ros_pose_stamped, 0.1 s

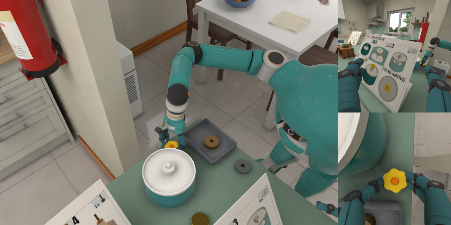R 584 -128 890, 16 8 -98, 35 -94 -2, 44, tips 0 -31 146, 12 30 147, -12 30 147. L 421 377 1079, 80 -59 -7, -59 -81 5, 126, tips 0 75 145, 12 -74 147, -12 -74 147. Base. Camera 799 454 1743, -23 -64 -73, -92 39 -5
right_pose: {position: {x: 0.5836, y: -0.1280, z: 0.8898}, orientation: {x: -0.980, y: -0.178, z: -0.085, w: 0.024}}
right_gripper: {position: 0.0437}
right_thumb: {thumb_x: 0.0000, thumb_y: -0.0309, thumb_z: 0.1459}
right_index: {index_x: 0.0115, index_y: 0.0298, index_z: 0.1470}
right_middle: {middle_x: -0.0115, middle_y: 0.0300, middle_z: 0.1469}
left_pose: {position: {x: 0.4213, y: 0.3766, z: 1.0790}, orientation: {x: 0.700, y: -0.212, z: 0.643, w: 0.227}}
left_gripper: {position: 0.1261}
left_thumb: {thumb_x: 0.0000, thumb_y: 0.0752, thumb_z: 0.1454}
left_index: {index_x: 0.0115, index_y: -0.0741, index_z: 0.1465}
left_middle: {middle_x: -0.0115, middle_y: -0.0741, middle_z: 0.1465}
base: {forward: 0.0000, left: 0.0000, turn_left: 0.000}

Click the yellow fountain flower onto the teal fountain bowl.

right_pose: {position: {x: 0.5836, y: -0.1279, z: 0.8893}, orientation: {x: -0.980, y: -0.178, z: -0.085, w: 0.024}}
right_gripper: {position: 0.0272}
right_thumb: {thumb_x: 0.0000, thumb_y: -0.0099, thumb_z: 0.1389}
right_index: {index_x: 0.0115, index_y: 0.0148, index_z: 0.1430}
right_middle: {middle_x: -0.0115, middle_y: 0.0160, middle_z: 0.1429}
left_pose: {position: {x: 0.4214, y: 0.3766, z: 1.0790}, orientation: {x: 0.700, y: -0.212, z: 0.643, w: 0.227}}
base: {forward: 0.0000, left: -0.0001, turn_left: 0.000}
